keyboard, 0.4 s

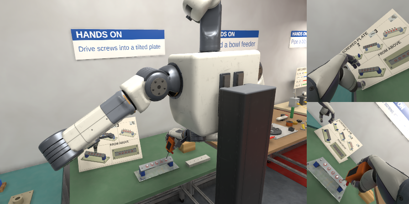R 77 492 902, -19 88 44, -59 -46 67, 35, tips 15 22 124, 22 73 126, 4 73 126, -13 66 122, -28 68 109. L -375 506 944, -16 91 39, 32 42 -85, 50, tips 15 -14 124, 23 -79 126, 6 -79 125, -10 -40 66, -21 -39 59. Base. Camera 701, -1 26 97, 100 5 0

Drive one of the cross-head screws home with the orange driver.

R> d1 r5 s2 x15
